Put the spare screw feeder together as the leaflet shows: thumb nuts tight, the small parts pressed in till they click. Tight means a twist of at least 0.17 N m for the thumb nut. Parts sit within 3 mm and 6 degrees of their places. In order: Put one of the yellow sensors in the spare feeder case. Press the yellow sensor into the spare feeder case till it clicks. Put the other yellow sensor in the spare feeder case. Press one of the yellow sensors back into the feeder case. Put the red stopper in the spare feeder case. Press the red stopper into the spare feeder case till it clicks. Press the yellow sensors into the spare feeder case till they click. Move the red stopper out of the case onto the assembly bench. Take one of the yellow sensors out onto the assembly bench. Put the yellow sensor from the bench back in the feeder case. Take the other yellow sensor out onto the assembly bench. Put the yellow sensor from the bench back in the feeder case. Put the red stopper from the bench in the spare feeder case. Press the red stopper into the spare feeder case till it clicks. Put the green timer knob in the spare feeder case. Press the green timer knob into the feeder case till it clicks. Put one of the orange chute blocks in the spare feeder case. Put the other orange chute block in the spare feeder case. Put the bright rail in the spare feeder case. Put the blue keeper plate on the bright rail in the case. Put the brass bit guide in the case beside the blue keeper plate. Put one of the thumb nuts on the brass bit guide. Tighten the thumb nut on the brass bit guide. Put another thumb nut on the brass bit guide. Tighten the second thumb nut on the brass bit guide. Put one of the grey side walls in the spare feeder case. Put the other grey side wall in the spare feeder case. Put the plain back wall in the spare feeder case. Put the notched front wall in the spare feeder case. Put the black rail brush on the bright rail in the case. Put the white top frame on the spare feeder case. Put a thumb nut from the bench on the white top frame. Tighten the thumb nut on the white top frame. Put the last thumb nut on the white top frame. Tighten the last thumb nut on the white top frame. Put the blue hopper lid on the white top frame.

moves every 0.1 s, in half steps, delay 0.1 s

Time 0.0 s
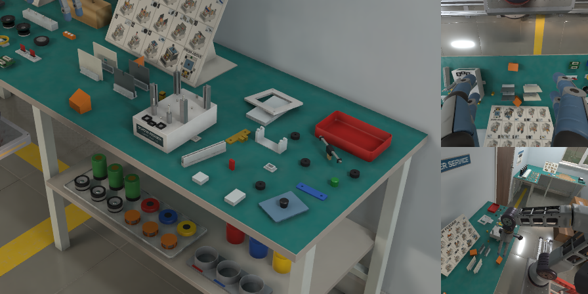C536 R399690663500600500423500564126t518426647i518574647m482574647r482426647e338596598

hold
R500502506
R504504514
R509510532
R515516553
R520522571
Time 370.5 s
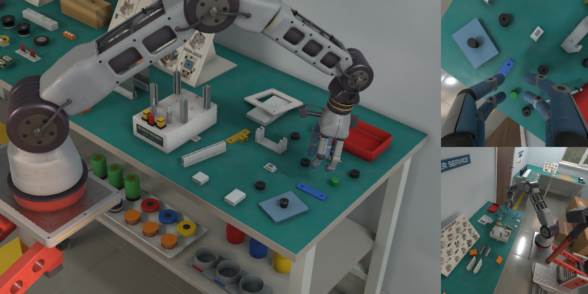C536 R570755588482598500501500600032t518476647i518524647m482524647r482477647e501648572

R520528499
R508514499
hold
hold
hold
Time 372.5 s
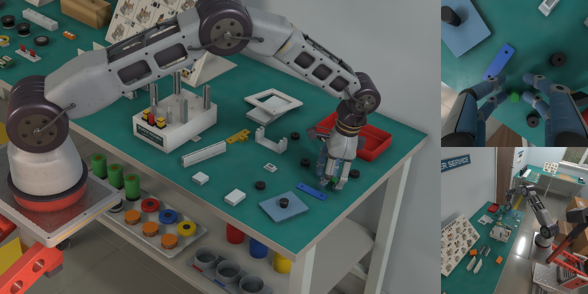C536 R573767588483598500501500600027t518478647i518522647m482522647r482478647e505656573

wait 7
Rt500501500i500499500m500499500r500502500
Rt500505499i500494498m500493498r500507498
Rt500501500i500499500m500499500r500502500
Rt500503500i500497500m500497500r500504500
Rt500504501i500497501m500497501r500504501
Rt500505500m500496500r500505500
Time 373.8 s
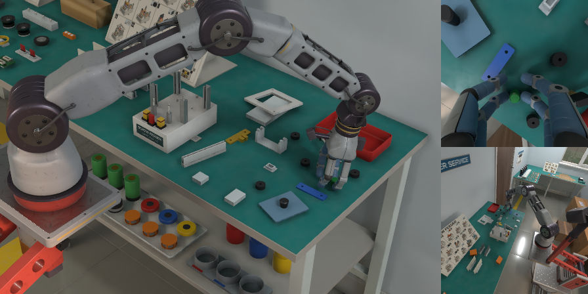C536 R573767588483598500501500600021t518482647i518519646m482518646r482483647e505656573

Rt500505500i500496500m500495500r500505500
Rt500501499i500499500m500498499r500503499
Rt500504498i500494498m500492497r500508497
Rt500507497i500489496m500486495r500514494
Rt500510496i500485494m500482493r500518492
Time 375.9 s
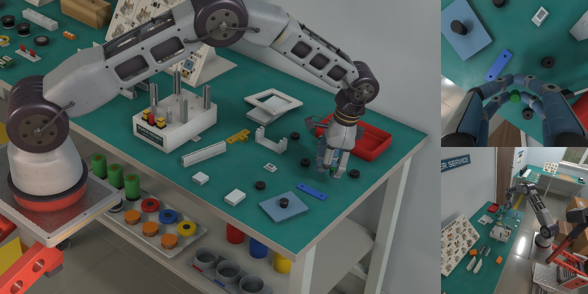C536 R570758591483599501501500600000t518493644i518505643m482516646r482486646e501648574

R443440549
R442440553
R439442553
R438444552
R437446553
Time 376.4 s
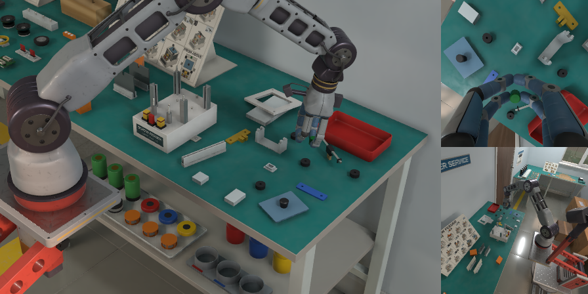C536 R556743604483599500500500600000t518493644i518505643m482516646r482486646e489633579

R438448552
R437456553500502500500
R434466556501506501500
R431474559500508503500
R430478558500510503500
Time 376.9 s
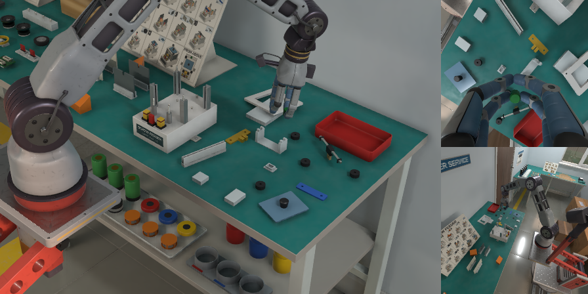C536 R540733618483599501504500600000t518493644i518505643m482516646r482486646e477622584

R427478561500510500500
R427480561500512500500
R429480562501512501500
R431482559501512501500
R431480559501510501500
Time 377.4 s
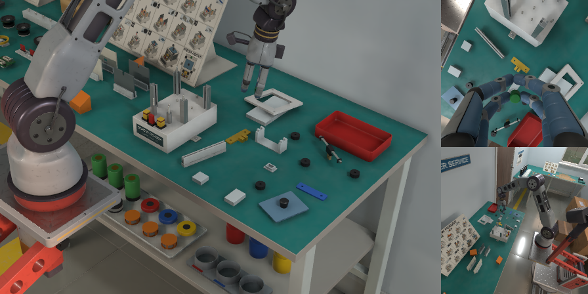C536 R522728633483598503514499599000t518493644i518505643m482516646r482486646e465616589

R431482559500510500500
R430482561500510500500
R427484561501510501500
R424490561
R423498560
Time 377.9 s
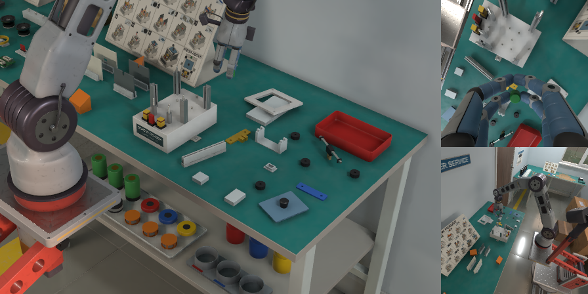C536 R505724649483598505521499598000t518493644i518505643m482516646r482486646e455612593

R426506560
R430514555
R439530548500502500500
R450546536
R467560519
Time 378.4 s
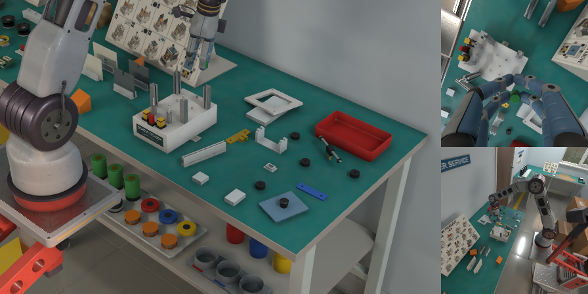C536 R488729661483599504522499598000t518493644i518505643m482516646r482486646e449613600

R481564507
R490552502
R494534500
R499514499
R500506500
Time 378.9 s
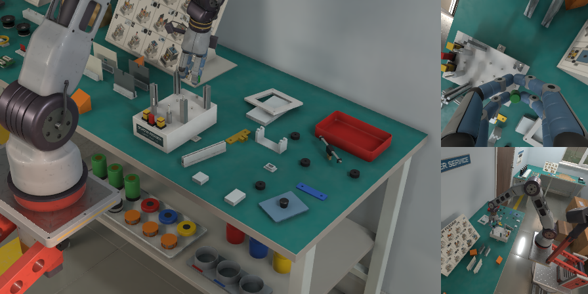C536 R485740662483598504522499598000t518493644i518505643m482516646r482486646e451616605

hold
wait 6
R500504500t500506497i500492496m500481491r500520491
R501508501500504500500t500508496i500489494m500477489r500523489
R501518501500508500500r500524489
R501524501500512500500t500508496i500488494m500476489r500525488
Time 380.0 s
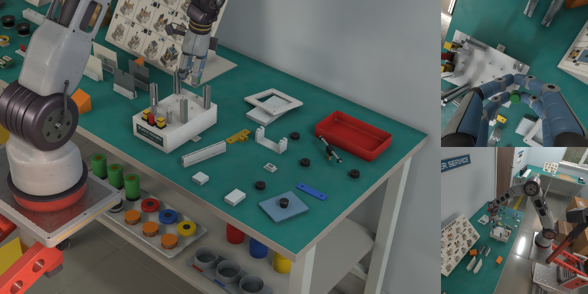C536 R486741663483598505524499597000t518494643i518505642m482515646r482486646e452617605

R501528501500514503500t500509496i500488494
R501528501500514503500
R500522500500510500500t500508496
R500514500500506500500m500477489r500524488
R500506500t500507496i500489494m500478490r500523489
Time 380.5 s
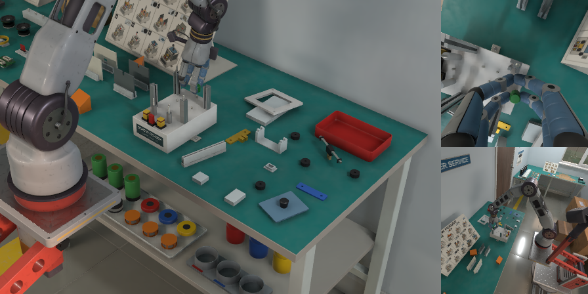C536 R486748663483598507533499594000t518494643i518505642m482515646r482486646e454619607

R500504500500502500500i500490494
Rt500507497i500490495
Ri500489495
Rt500508496i500488494m500476489r500525488
Rr500524488
Rt500507496i500489494m500478490r500523489
Ri500490495
Rm500479491r500522490
Rm500478490r500523489
Ri500489494m500477490r500524489
R500502500t500508496m500477489
R500504500i500488494r500524488
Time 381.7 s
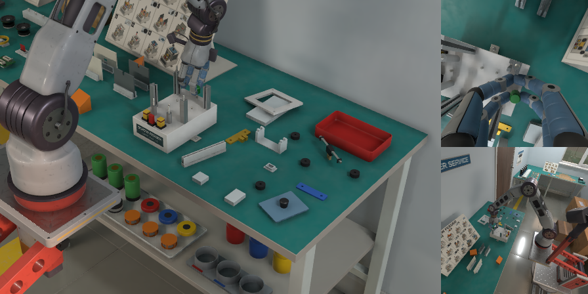C536 R486748663483598507534499594000t518494643i518505642m482515646r482486646e454619607

R500508500
R500508500
R500508500
R500506500
hold
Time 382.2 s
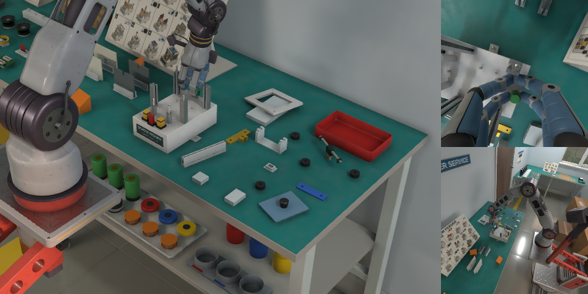C536 R486750663483598507534499594000t518494643i518505642m482515646r482486646e455620608

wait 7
R500504500
R500508500
R500510500
R500508500
R500506500
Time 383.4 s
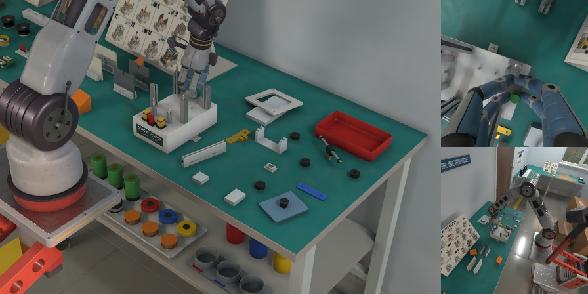C536 R486752663483598507534499594000t518494643i518505642m482515646r482486646e456621609

R500506500
R500506500
R500508500
R500510500m500476489
R500510500r500524489
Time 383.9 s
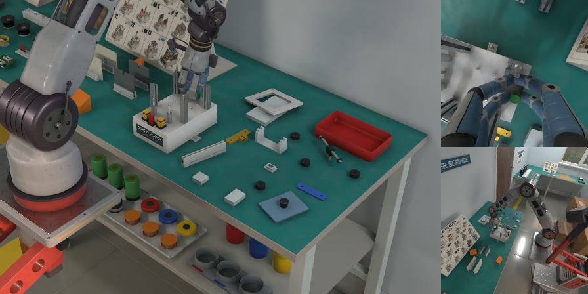C536 R486753663483598507534499594000t518494643i518505642m482515646r482486646e456622609

R500510500t500509495i500487493r500525488
Ri500486493m500474488
Rr500526488
Rt500510495i500486492m500474487r500526487
Ri500485492m500473487r500527487
R500508500
R500502500i500486492
R500500500r500526487
Rm500474487
Rr500526487
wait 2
Rt500507496i500489494m500477489r500523489
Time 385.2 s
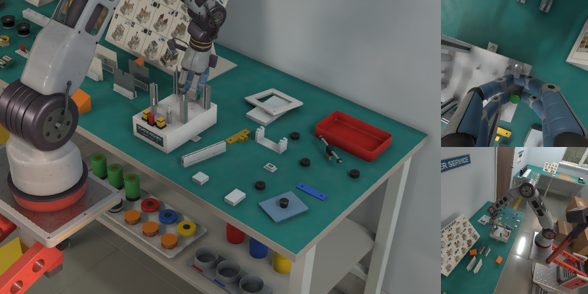C536 R486753663483598507534499594000t518494643i518505642m482515646r482487646e456621609

Rt500499500i500499499m500488495r500511495
Rt500488503i500512503m500501500r500497500
Rt500485503i500517504m500506501r500492501
Rm500506501r500492501
Ri500508502m500506500r500492501
Rm500502500r500493501
Rr500494501
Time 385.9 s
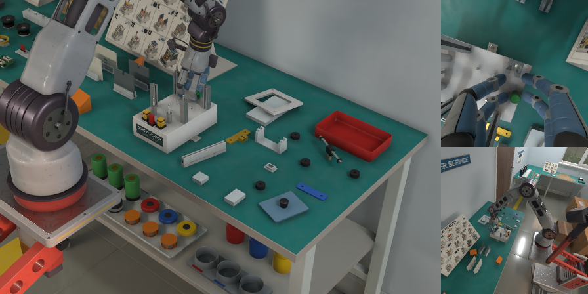C536 R486753663483598507534499594027t518478646i518521646m482522647r482480646e456621609

Rm500499500
Rr500496502
Rr500496502
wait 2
R500496500
R500490500
R500484500r500498501
R500482500r500503499
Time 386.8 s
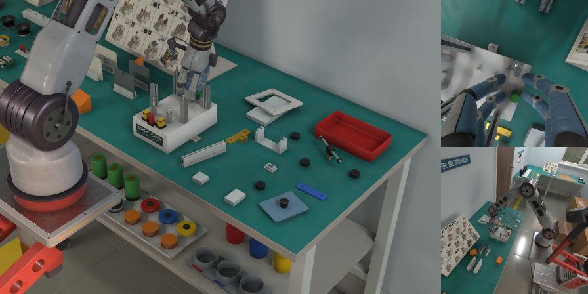C536 R486751663483598507534500594027t518478646i518521646m482522646r482475648e455621609

R499482501
R499484501
hold
R500496500r500501500
hold
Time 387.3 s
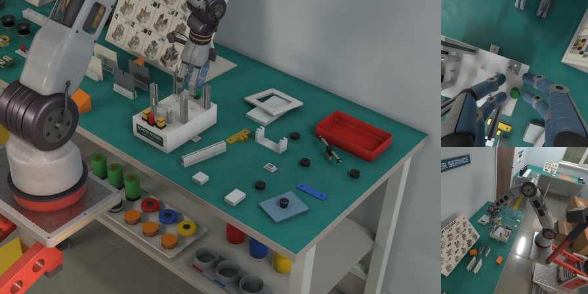C536 R486748663483598507534499594027t518478646i518521646m482522646r482478647e454619607

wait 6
R501498499t500503500i500497500m500497500r500503500
R503496500t500504500i500495500m500495500r500505500
R503496500t500504500r500505500
R501498501t500504500i500495500m500495500r500505500
Rt500504500i500495500m500495500r500505500
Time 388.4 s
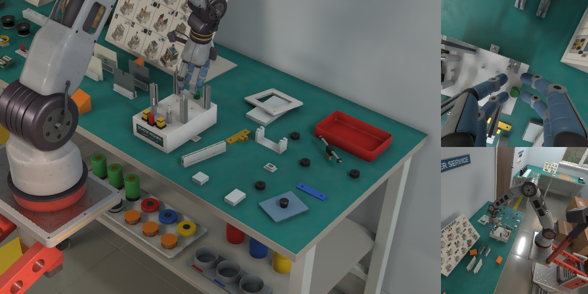C536 R486747663483598507534499594019t518482646i518517647m482517646r482483647e454619607

Rt500504500i500495500m500495500r500505500
Rt500504500i500495500m500495500r500505500
Rt500504500i500495500m500495500r500505500
Rt500504500i500495500m500495500r500505500
Rt500504500i500495500m500495500r500505500
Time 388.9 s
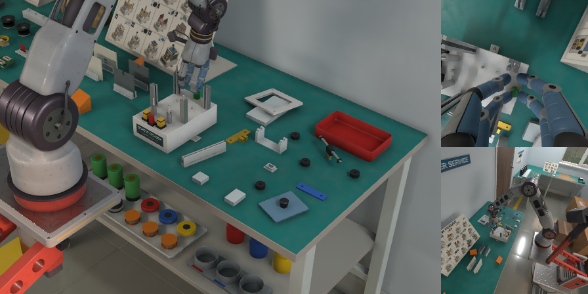C536 R486747663483598507534499594005t518489646i518510647m482510647r482490647e454619607

Rt500504500i500495500m500495500r500505500
Rt500504500m500496500r500504500
Rt500501500i500498499m500498499r500502499
Rt500509496i500486493m500486493r500515493
Rt500520489i500471482m500471482r500530482
Rt500529481i500460469m500459469r500541468
Rt500530479i500458466m500457466r500543465
hold
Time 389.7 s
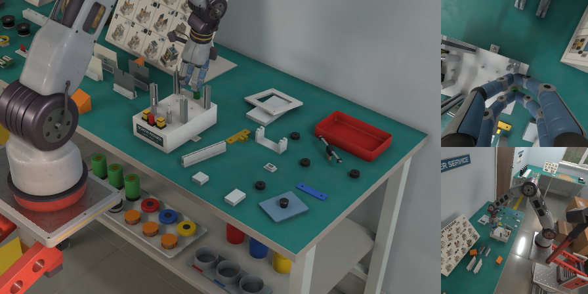C536 R486747663483598507534499594000t518495645i518504646m482505646r482496646e454619607

R500502500
R500504500
R500508500
R501510499
R501512499
R501514499r500542466
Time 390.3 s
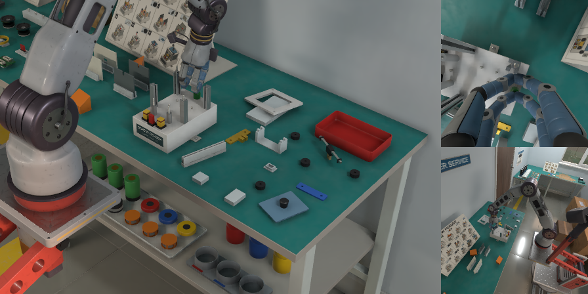C536 R486748663483598507534499594000t518495645i518504646m482505646r482496646e454619608

R500518500
R500520500
hold
hold
R501516499
R501510499
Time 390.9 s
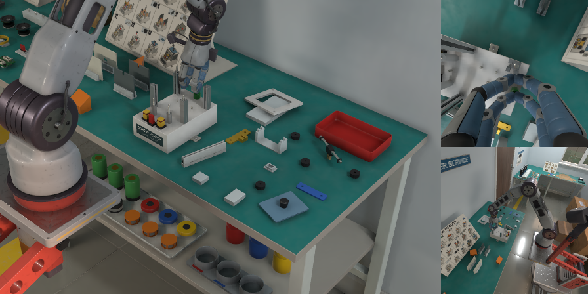C536 R486748663484599507535499594000t518495645i518504646m482505646r482496646e454619608

R501502499
R501496499t500529480i500459467m500459467r500541467
R501490499t500521487i500468478m500468478r500532478
R501484501t500508496i500487493m500486493r500514493
R501484501t500495501i500506500m500505500r500495500
R501486501t500497501i500504500m500503500r500496500
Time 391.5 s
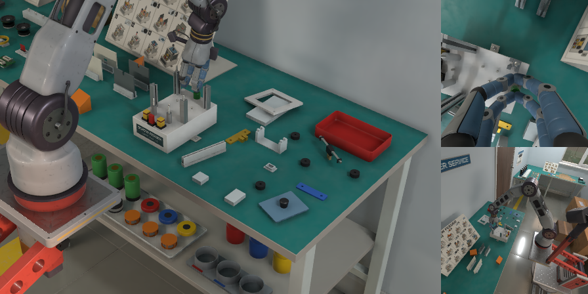C536 R486746663483598507534499594000t518494646i518504646m482505646r482495646e454618606

R500490500t500495501i500507501m500506501r500494501
R500492500t500493501i500508501m500508501r500492501
Rt500490500i500511500m500511500r500490500
Rt500490500i500511500m500511500r500489500
R500500500
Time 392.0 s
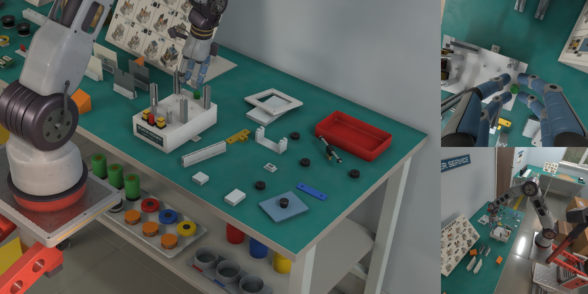C536 R486744663483598507534499594017t518483647i518516646m482516646r482484647e453618606

hold
hold
hold
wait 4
R500490500
R500478500
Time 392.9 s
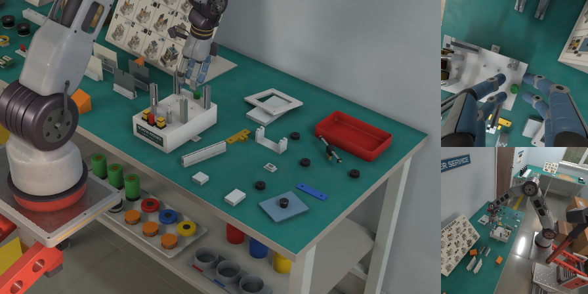C536 R486744663483598507534500594028t518478647i518522647m482522647r482478647e453617605

R501458501
R503444505t500499500i500501500m500501500r500499500
R497436513499506499500
R487444521499514499500t500499500
R476462533497524497500t500498500i500502500m500502500r500498500
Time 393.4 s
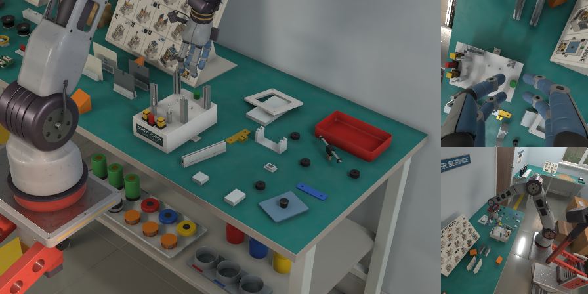C536 R486731665484598507538500592029t518477647i518523647m482523647r482477647e448613601

R471480541494532498500t500499500i500501500m500501500r500499500
R465492549493536496500t500498500i500503500m500503500r500498500
R462496549493536496500i500501500m500501500
R462496549496536496500t500497500i500503500m500503500r500497500
R463496548496536496500t500499500i500501500m500501500r500499500
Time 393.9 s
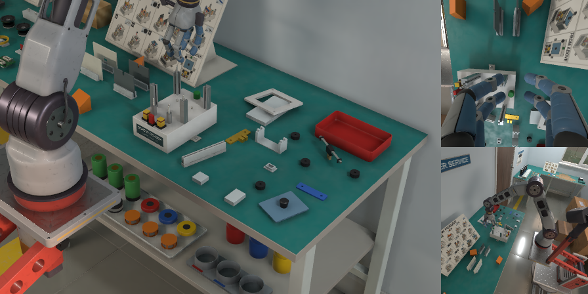C536 R478728677489599506564503577035t518475647i518525647m482525647r482475647e443613606

R462498549496536496500t500497500i500503500m500503500r500497500
R461504551494536498500t500499500i500501500m500501500r500499500
R458510551494538500500t500498500i500502500m500502500r500497500
R456512552494538500500r500499500
R455512554495536503500t500498500i500502500m500502500r500498500
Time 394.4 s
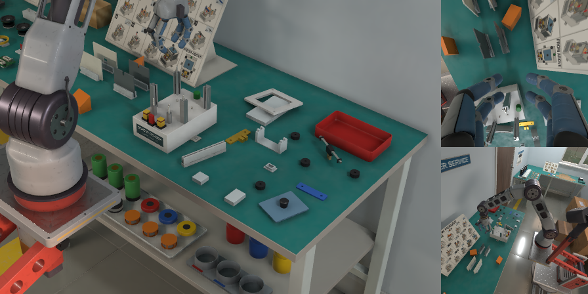C536 R468729689492600504585505553040t518472647i518528647m482528647r482472647e439617614

R452512554495536503500t500499500i500501500
R452514551496538502500t500499500i500502500
R452516551496538502500i500501500
R452518551496536502500t500499500i500501500m500501500r500499500
R451518553495536503500
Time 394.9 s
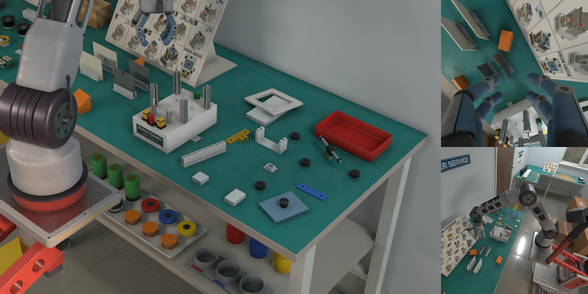C536 R456733703491600502597508523043t518471647i518529647m482529647r482471647e435624624

R451518553496536502500t500499500i500501500m500502500r500498500
R455522554496536502500
R459538546496528502500i500501500
R465556539496518502500
R473568527
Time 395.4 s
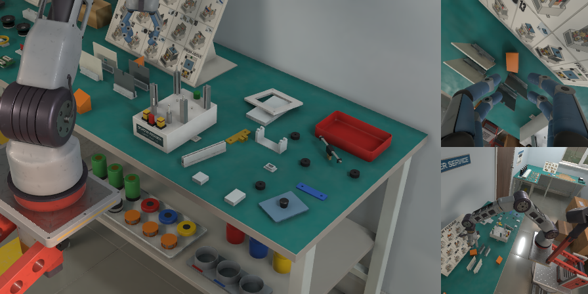C536 R445741715490599500599510497045t518470647i518530647m482531647r482469647e431633634

R481566521
R490552515503500500500
R494532510
R496514504
hold
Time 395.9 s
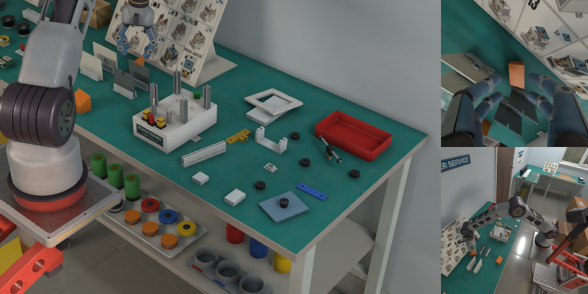C536 R443752718490599500599510496045t518470647i518530647m482531647r482469647e431640640

hold
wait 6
R500504500
R500510500500498500500
R503524500
R503534500499496501500
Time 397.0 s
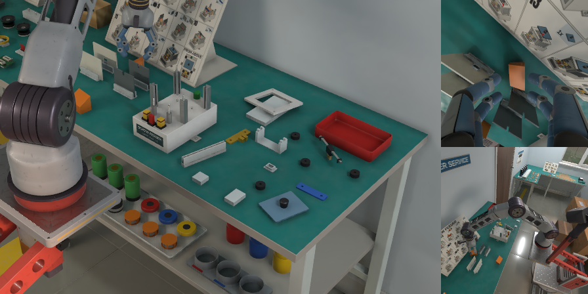C536 R443754718490599500599510497045t518470647i518530647m482531647r482469647e431641640

R503544500
R503546500
R501546499
R500538500
R499528501
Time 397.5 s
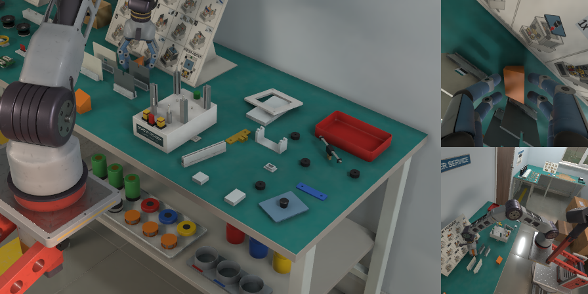C536 R443765718489599500599511498045t518470647i518530647m482531647r482469647e432647644

R499516501
hold
hold
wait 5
R500502500
Rt500502500i500498500m500498500r500502500
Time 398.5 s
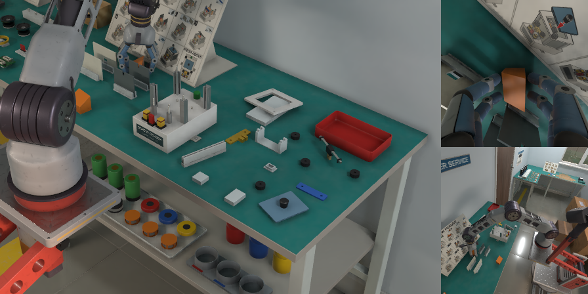C536 R443767718489599500599511498045t518470647i518530647m482531647r482469647e432648645

Rt500504499i500495499m500495499r500506499
R500502500t500502500i500499500m500498500r500502500
Rt500504500i500497500m500496500r500504500
Rt500505500i500496500m500495500r500505500
Rt500505500i500495500
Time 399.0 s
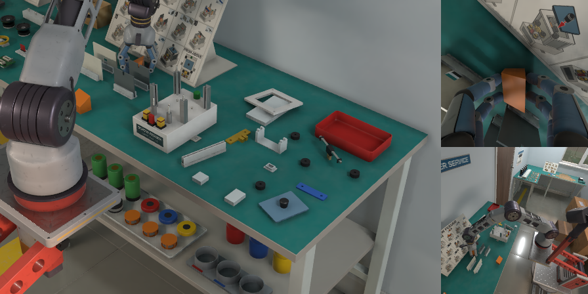C536 R443767718489599500599511498038t518474647i518527647m482527647r482473647e432648645

Rt500502499i500497499m500497499r500503499
Rt500508497i500488496m500488496r500512496
Rt500515494i500479492m500478492r500522492
Rt500517494i500475491m500475491r500525491
hold
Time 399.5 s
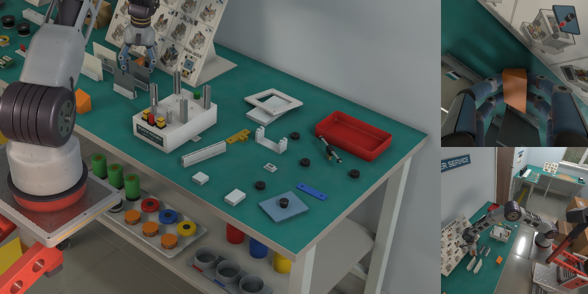C536 R443767718489599500599511498032t518477646i518525646m482524646r482476646e432648645

hold
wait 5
R499490499
R499478499
R500456500
R501436501
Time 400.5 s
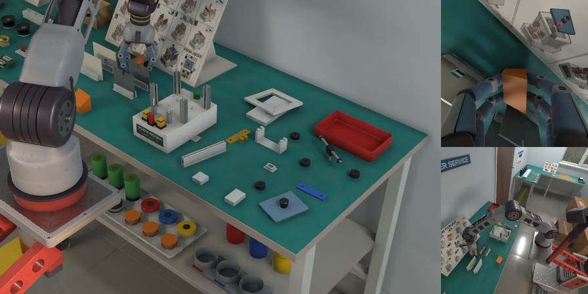C536 R443763718489599500599511498032t518477646i518524646m482524646r482477646e432646643

R503416500
R504410496
R512416481500504500500
R520426462500510500500
R532440440500516500500
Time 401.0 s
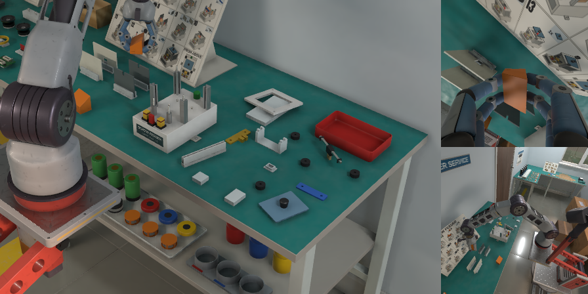C536 R445743715489599501599511496032t518477646i518524646m482524646r482477646e431634635

R538450427500518500500
R542458420499520499500
R545460419499520499500
R543460421499520499500
R544462424500520500500
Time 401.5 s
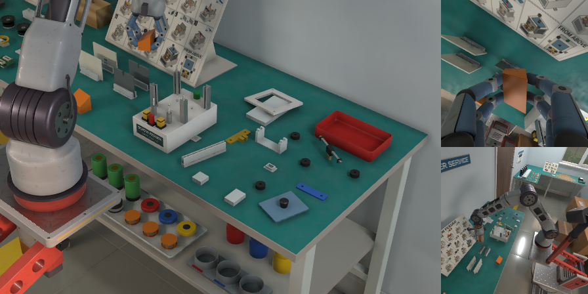C536 R455732695490599502597510479032t518477646i518524646m482524646r482477646e434619619

R542470422499524501500
R542480417497530500500
R540490413496532499500
R540492410497532497500
R541496408497534500500
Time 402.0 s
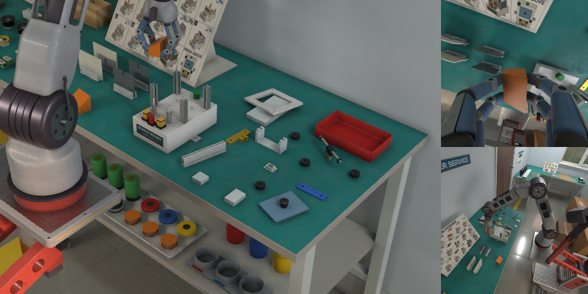C536 R465727674491600504589509456031t518477646i518524646m482524646r482477646e436610603

R541496408499534499500
R544500411497532500500
R549500415497526497500
R556508424499516499500
R558516434499506499500
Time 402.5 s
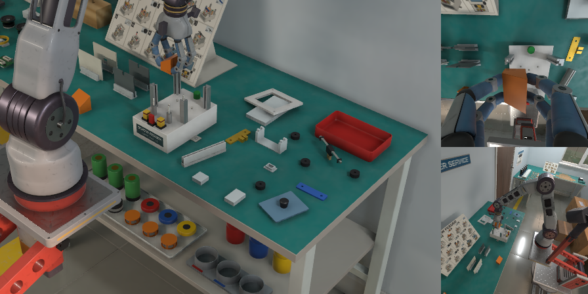C536 R476727653493600505576509436031t518477646i518524646m482524646r482477646e438605591

R549530450
R533538465
R517540481
R506530490
R501516499
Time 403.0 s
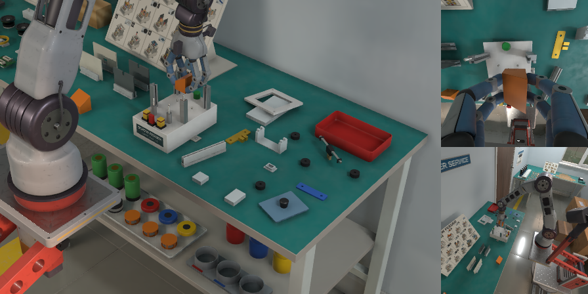C536 R484735644493600504576508435031t518477646i518524646m482524646r482477646e444607591

hold
hold
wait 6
R499504501
R499510501
R500520500
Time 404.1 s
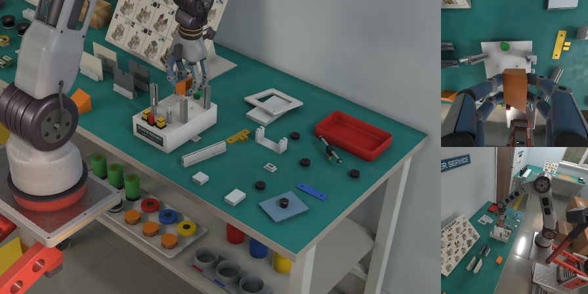C536 R484736645493600504576508435031t518477646i518524646m482524646r482477646e444607592

R500528500
R499538499
R499542499501500501500
R501542499
R503536500
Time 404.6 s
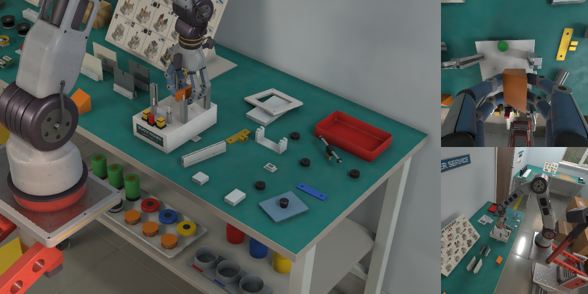C536 R484745644492600504576509435031t518477646i518524646m482524646r482477646e448611597

R501526499
R501516499
hold
hold
hold
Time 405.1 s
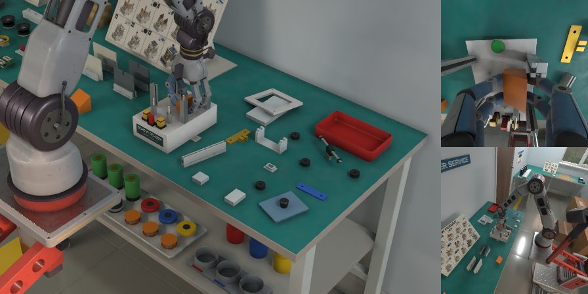C536 R484750644492600505576509435031t518477646i518524646m482524646r482477646e450612599

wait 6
R500502500
R499504501
R499506501
R497506500
R499506499
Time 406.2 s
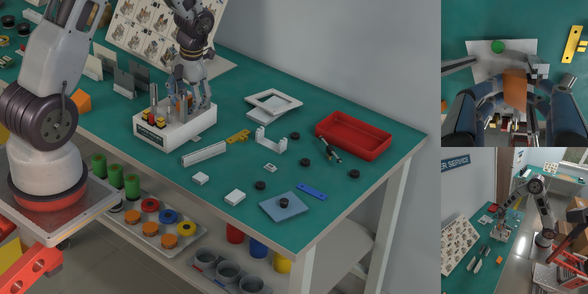C536 R484751644492600505576509435031t518477646i518524646m482524646r482477646e451613599

R501504499
R501504499
R500502500
hold
hold
